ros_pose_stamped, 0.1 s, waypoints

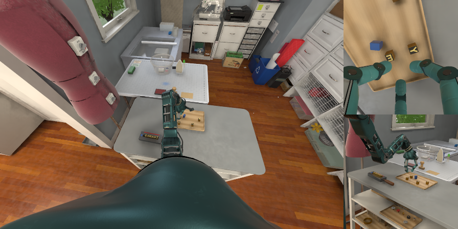R 584 33 817, 2 0 -100, -64 77 -1, 32, tips 0 -26 152, 22 13 152, -19 11 153. Base. Camera 102 10 1499, 57 8 -82, 14 -99 0
pose: {position: {x: 0.5843, y: 0.0328, z: 0.8166}, orientation: {x: -0.341, y: 0.940, z: -0.002, w: 0.008}}
gripper: {position: 0.0319}
thumb: {thumb_x: 0.0000, thumb_y: -0.0255, thumb_z: 0.1523}
index: {index_x: 0.0220, index_y: 0.0127, index_z: 0.1521}
middle: {middle_x: -0.0190, middle_y: 0.0109, middle_z: 0.1526}
base: {forward: 0.0000, left: 0.0000, turn_left: 0.000}

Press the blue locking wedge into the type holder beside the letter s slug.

pose: {position: {x: 0.6153, y: -0.0024, z: 0.8163}, orientation: {x: -0.311, y: 0.950, z: 0.000, w: 0.001}}
gripper: {position: 0.0321}
thumb: {thumb_x: 0.0000, thumb_y: -0.0254, thumb_z: 0.1522}
index: {index_x: 0.0223, index_y: 0.0131, index_z: 0.1531}
middle: {middle_x: -0.0189, middle_y: 0.0112, middle_z: 0.1525}
base: {forward: 0.0000, left: 0.0000, turn_left: -0.001}
